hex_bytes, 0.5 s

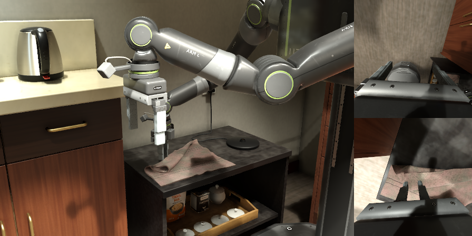R -57 560 1297, 1 100 0, 43 0 91, 26. L -70 257 730, 0 100 0, -56 0 83, 110. Camera 1083, 0 30 95, 100 0 0

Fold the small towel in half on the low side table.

7F37EE9A8800800800C4A800800800800800800000
